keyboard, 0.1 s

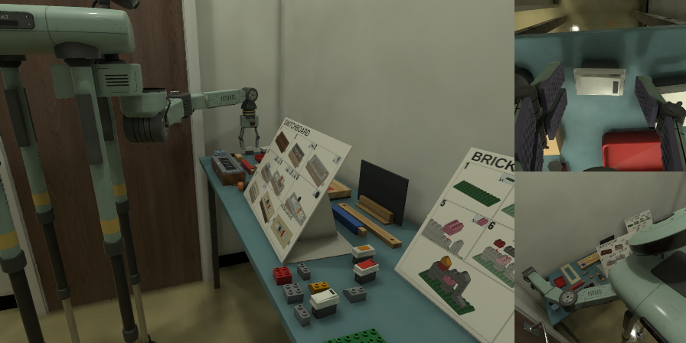R -42 372 1531, 0 100 0, 97 0 24, 64. Base. Camera 1184, 0 32 95, 100 1 0

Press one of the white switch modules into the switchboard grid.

-
